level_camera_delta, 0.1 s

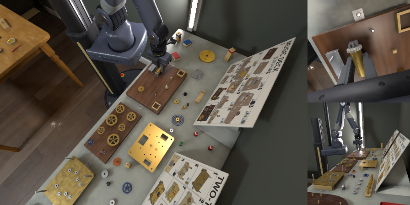R -16 664 509, 1 100 -1, 81 -1 -59, 20. Base. Camera 720, -7 90 42, 100 8 0

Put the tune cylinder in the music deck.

R500505500500500500490 B500500500
